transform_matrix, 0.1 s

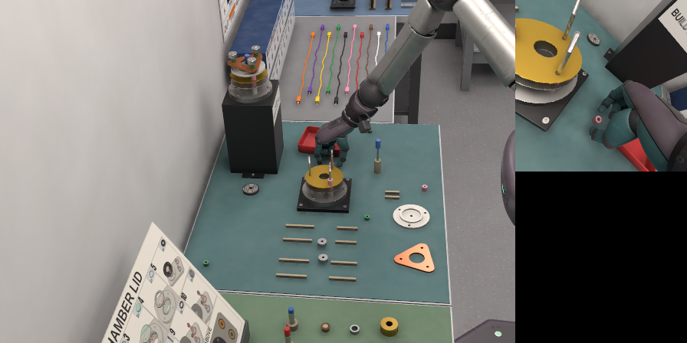R 575 -180 15, 0 0 -100, 99 15 0, 16, tips 15 25 124, 15 69 125, 6 43 74, -10 40 66, -21 39 60. Base. Camera 308 1378 1180, 23 -77 -60, -97 -23 -8
matrix: -0.153 0.988 -0.001 0.575 0.988 0.153 0.005 -0.180 0.005 0.000 -1.000 0.015; gripper: 0.016; thumb: 0.015 0.025 0.124; index: 0.015 0.069 0.125; middle: 0.006 0.043 0.074; ring: -0.010 0.040 0.066; little: -0.021 0.039 0.060
base: 0.000 0.000 0.000

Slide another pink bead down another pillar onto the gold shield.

matrix: -0.153 0.988 -0.001 0.574 0.988 0.153 0.004 -0.180 0.004 0.000 -1.000 0.015; gripper: 0.012; thumb: 0.015 0.029 0.124; index: 0.015 0.065 0.125
